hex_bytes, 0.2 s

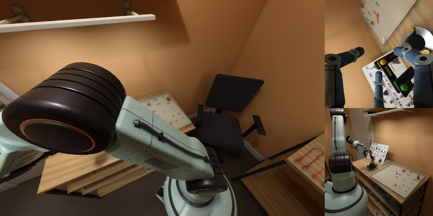R -333 460 274, 27 59 76, -72 65 -26, 68, tips 0 -42 147, 36 21 146, -36 21 146. Base. Head -48 48. Camera 1553, 0 74 67, 100 0 0

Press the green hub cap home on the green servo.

81D82680B7968C4984862800800800800800800800800800800800800800800
